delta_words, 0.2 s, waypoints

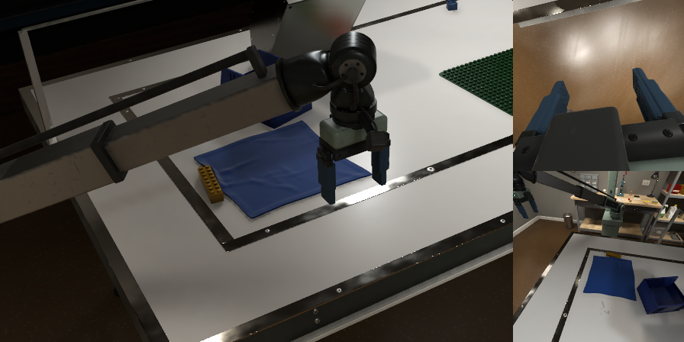R 99 674 976, 0 100 1, 90 0 44, 85. Camera 993, -5 54 84, 100 9 0

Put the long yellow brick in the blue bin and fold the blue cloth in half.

R left 26 down 15 away 40 tipaway 1 cw 1 tipleft 1 close 34
